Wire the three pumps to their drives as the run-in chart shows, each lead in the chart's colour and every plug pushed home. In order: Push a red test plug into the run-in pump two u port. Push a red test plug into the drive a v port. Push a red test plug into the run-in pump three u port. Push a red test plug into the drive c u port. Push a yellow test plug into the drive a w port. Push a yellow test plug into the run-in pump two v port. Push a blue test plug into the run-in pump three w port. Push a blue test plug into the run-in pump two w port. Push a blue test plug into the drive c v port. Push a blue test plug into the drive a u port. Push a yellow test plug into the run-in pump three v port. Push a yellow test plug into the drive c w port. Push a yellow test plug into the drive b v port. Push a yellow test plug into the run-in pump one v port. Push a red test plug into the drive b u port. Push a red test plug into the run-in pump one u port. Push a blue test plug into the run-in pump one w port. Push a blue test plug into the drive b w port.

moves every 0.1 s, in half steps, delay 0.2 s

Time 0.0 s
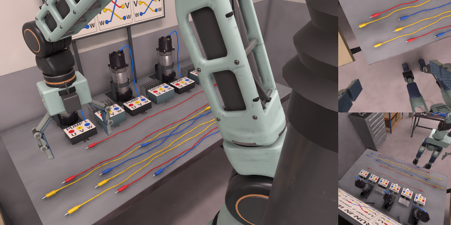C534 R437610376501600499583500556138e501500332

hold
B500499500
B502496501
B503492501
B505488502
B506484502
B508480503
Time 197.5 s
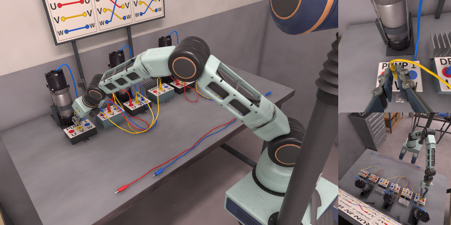C534 R399656470447574541561500579011e508567407

R503510501
R500510500
R500512500
R499512498
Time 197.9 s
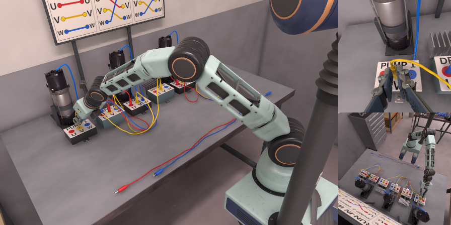C534 R399658471446574541561501579011e508568407

R500512500
R500510500
R500514500
R501516497
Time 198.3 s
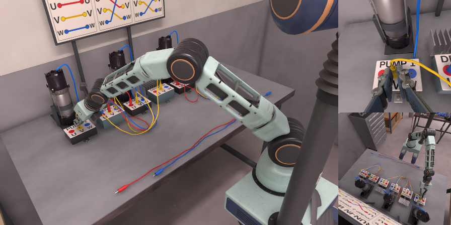C534 R399660471446573541561500579011e507569407

R501518497
R501520497
R503520497
R503524497
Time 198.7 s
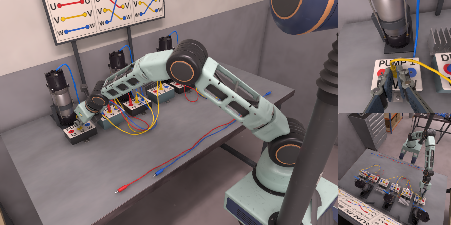C534 R399662471446573542561500579011e506569406

R503528497
R503534497
R505538496
R505540496
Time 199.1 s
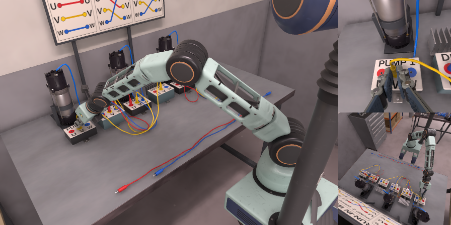C534 R399662471444572542561501579011e506569405

R505544496
R507550496
R507550496
R509550495
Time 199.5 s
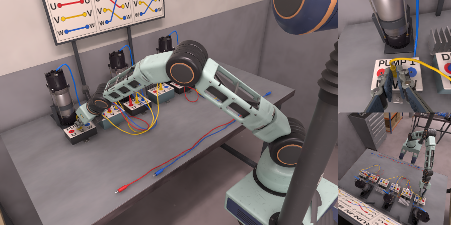C534 R399663471444571543561501579011e506570405

R511554494
R496506501500500500500
R496506501499500498500
hold
